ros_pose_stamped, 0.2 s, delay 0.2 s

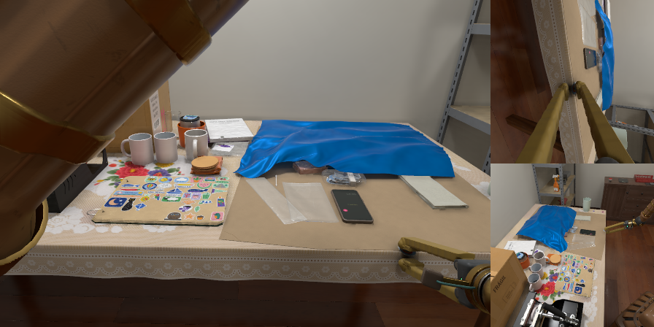R 887 -148 2, 62 63 -47, 33 33 88, 20. Camera 244 -287 462, 64 65 -41, 72 -70 1
pose: {position: {x: 0.8871, y: -0.1482, z: 0.0016}, orientation: {x: 0.327, y: 0.793, z: 0.475, w: 0.195}}
gripper: {position: 0.0201}

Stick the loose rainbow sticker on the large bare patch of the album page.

pose: {position: {x: 0.8873, y: -0.1479, z: 0.0011}, orientation: {x: 0.327, y: 0.792, z: 0.477, w: 0.195}}
gripper: {position: 0.0200}
